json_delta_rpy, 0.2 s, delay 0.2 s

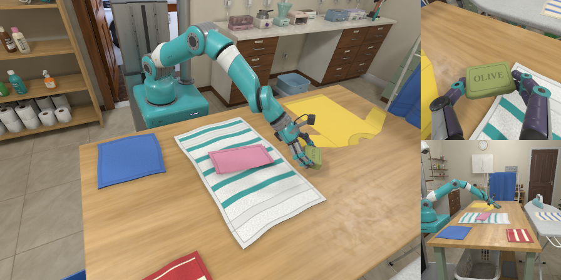R 657 299 80, 65 48 -58, 59 -81 0, 70, tips 0 -45 122, 10 39 123, -10 41 123. Camera 937 -197 542, -66 35 -67, 43 90 5

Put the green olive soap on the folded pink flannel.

{"arm": {"position": {"x": -0.2, "y": 0.2, "z": 0.4}, "grip": 0.52}}
